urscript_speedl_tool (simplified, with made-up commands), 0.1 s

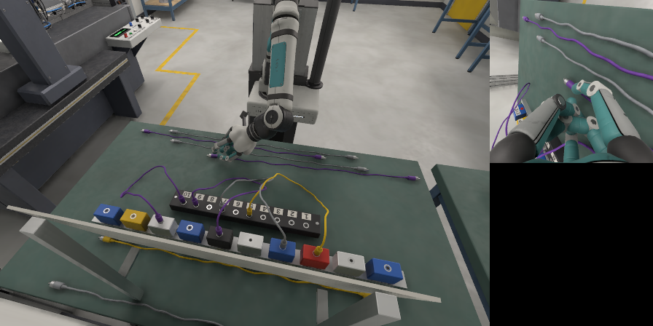R -86 585 573, -73 67 12, 44 60 -67, 25, tips 0 23 109, 14 -4 147, -16 -18 82, -8 12 146, -23 -8 146. Base. Camera 619, 0 75 66, 100 0 0

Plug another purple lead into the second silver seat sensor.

speedl(in_tool([0.022, 0.025, 0.047, 0.00, 0.00, 0.00]), a=5)
rq_move(213)
set_thumb([0.000, 0.000, 0.000])
set_index([0.000, 0.000, 0.000])
set_middle([0.000, 0.000, 0.000])
set_ring([0.000, 0.000, 0.000])
set_little([0.000, 0.000, 0.000])
set_base([0.000, 0.000, 0.00])
